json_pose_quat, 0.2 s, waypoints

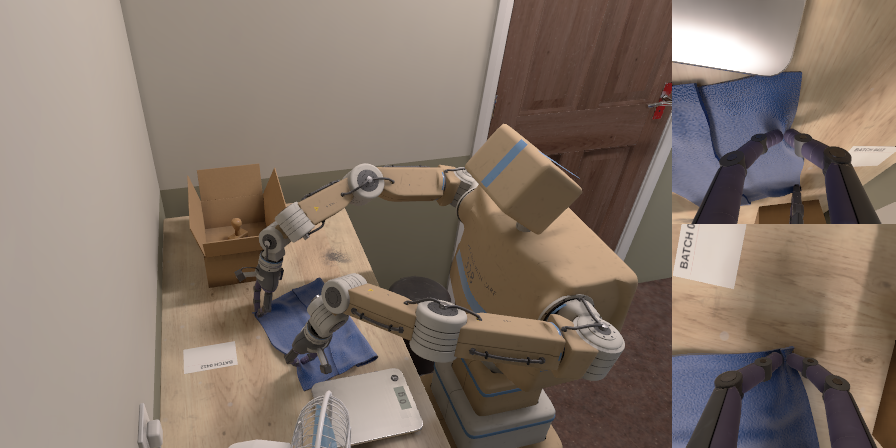R 614 -217 18, 25 5 -97, 17 -99 0, 4, tips 0 -10 146, 0 11 147. L 539 -17 27, 21 -30 -93, 96 25 14, 0, tips 0 8 146, 0 -9 146. Camera 672 838 1071, -20 -78 -59, -97 23 1
{"right": {"position": [0.614, -0.217, 0.018], "rotation": [0.013, -0.988, -0.085, -0.130], "gripper": 0.004, "thumb": [0.000, -0.010, 0.146], "index": [0.000, 0.011, 0.147]}, "left": {"position": [0.539, -0.017, 0.027], "rotation": [0.179, 0.609, 0.771, -0.054], "gripper": 0.000, "thumb": [0.000, 0.008, 0.146], "index": [0.000, -0.009, 0.146]}}

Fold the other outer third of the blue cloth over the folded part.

{"right": {"position": [0.612, -0.216, 0.020], "rotation": [0.011, -0.988, -0.083, -0.126], "gripper": 0.000, "thumb": [0.000, -0.002, 0.144], "index": [0.000, 0.000, 0.143]}, "left": {"rotation": [0.179, 0.608, 0.772, -0.054], "thumb": [0.000, -0.006, 0.139], "index": [0.000, 0.011, 0.136]}}
